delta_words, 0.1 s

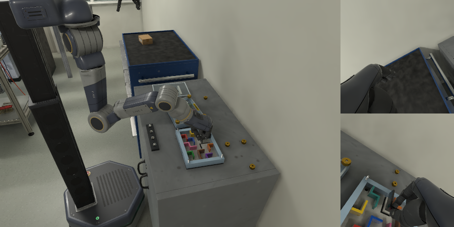R 120 582 624, 10 100 2, 99 -10 7, 0, tips 15 39 125, 17 54 126, 6 45 65, -10 43 57, -22 41 52. L -233 260 1325, 0 100 0, -90 0 -45, 96, tips 15 12 123, 21 -106 124, 4 -106 125, -13 -107 122, -28 -104 102. Base. Camera 643, 0 60 80, 100 0 0

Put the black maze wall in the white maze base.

R down 3 near 1t502509497i501491497m500500500r500500500l501499501 L tipaway 0 B500500500
